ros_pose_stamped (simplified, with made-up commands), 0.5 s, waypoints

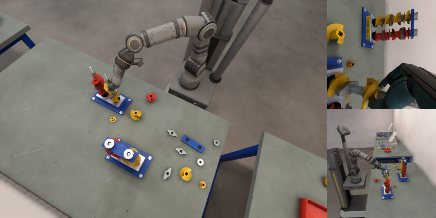R 460 -291 930, 24 -57 -79, 92 39 0, 13, tips 13 20 104, 13 53 105, 6 38 53. Base. Camera 707 47 1502, -41 -12 -90, -44 90 8
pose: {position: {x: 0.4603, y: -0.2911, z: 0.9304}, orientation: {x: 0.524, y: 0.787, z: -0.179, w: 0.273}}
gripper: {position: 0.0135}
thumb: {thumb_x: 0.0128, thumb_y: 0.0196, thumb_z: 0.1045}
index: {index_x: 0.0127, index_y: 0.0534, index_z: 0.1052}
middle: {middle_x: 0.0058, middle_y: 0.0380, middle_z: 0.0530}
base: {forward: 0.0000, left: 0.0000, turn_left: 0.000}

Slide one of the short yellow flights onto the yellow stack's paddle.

pose: {position: {x: 0.4596, y: -0.2912, z: 0.8893}, orientation: {x: 0.524, y: 0.787, z: -0.179, w: 0.271}}
gripper: {position: 0.0000}
thumb: {thumb_x: 0.0137, thumb_y: 0.0331, thumb_z: 0.1015}
index: {index_x: 0.0147, index_y: 0.0414, index_z: 0.1013}
middle: {middle_x: 0.0057, middle_y: 0.0380, middle_z: 0.0529}
base: {forward: -0.0001, left: 0.0002, turn_left: 0.000}
